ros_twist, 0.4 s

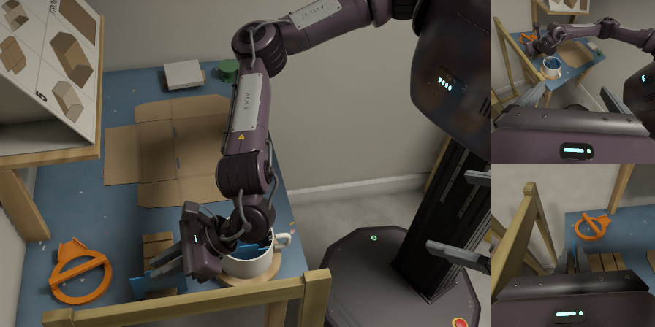R 692 -132 112, 75 -34 -56, -41 -91 0, 16. L 355 159 363, 15 -83 -53, -91 -33 27, 110. Camera 808 314 903, -37 -54 -76, -83 56 1

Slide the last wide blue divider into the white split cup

right_twist: {linear: {x: 0.009, y: -0.004, z: -0.014}, angular: {x: -0.01, y: 0.00, z: 0.00}}
right_gripper: {position: 0.000}
left_twist: {linear: {x: 0.000, y: 0.000, z: 0.000}, angular: {x: 0.00, y: 0.00, z: 0.00}}
left_gripper: {position: 0.110}
